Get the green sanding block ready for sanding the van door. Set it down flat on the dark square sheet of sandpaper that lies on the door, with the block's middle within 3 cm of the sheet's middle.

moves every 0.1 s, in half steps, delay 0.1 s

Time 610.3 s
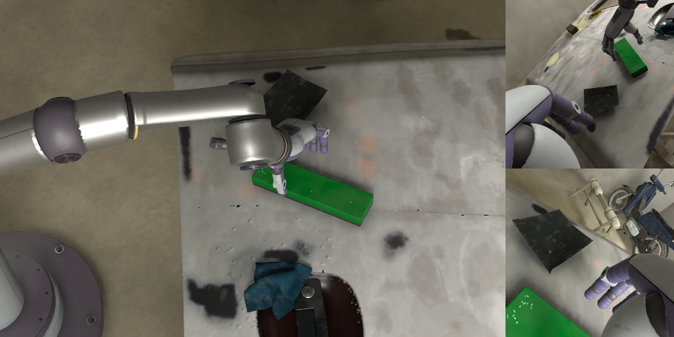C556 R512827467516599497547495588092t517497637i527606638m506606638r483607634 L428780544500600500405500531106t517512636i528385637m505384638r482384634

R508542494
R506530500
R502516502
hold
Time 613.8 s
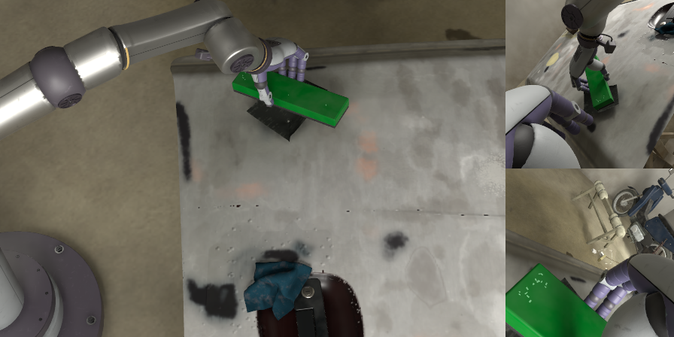C556 R504822513518598493547498588056t518515637i526587638m505587638r485587634 L428780544500600500405500531106t517512636i528385637m505384638r482384634

R499558524
R501546510
R502530504
hold
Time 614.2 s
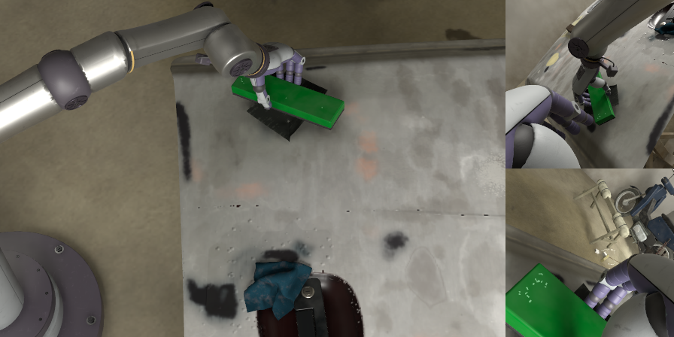C556 R504833519518598492547498588056t518515637i526587638m505587638r485587634 L428780545500600500405500531106t517512636i528385637m505384638r482384634

hold
Rt500538490
hold
R500502500
R502506500
R502510500
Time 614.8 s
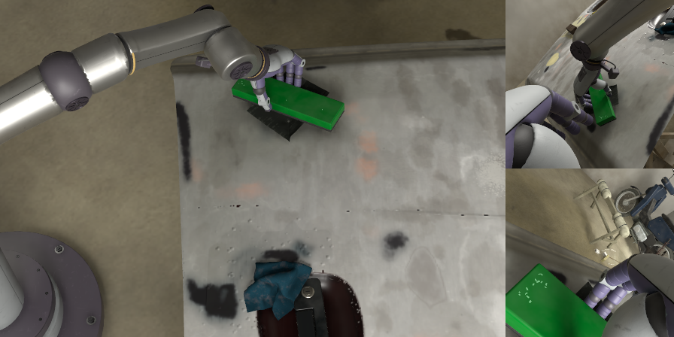C556 R504834519518598493547498588056t517515637i526587638m505587638r485587634 L428780545500600500405500531106t517512636i528385637m505384638r482384634

R500512500
R498512500
R498512500
R500510500
